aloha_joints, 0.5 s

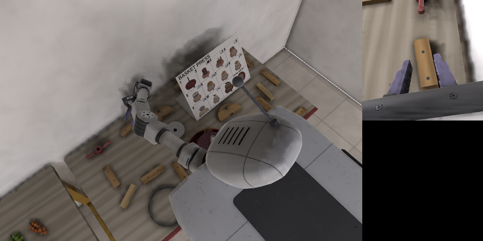R joints -18 88 129 58 100 91 -142, 838 95 783, -11 70 -70, 99 15 0, 39. Torso joints 683. Base. Camera 71 218 2147, 38 -22 -90, -62 -78 -8
[-0.315, 1.534, 2.247, 1.011, 1.749, 1.589, -2.482, 0.35, 0.683, 0.000, 0.000, 0.000]

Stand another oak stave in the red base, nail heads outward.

[-0.323, 1.453, 2.213, 0.945, 1.825, 1.575, -2.462, 0.46, 0.683, 0.000, 0.000, 0.000]
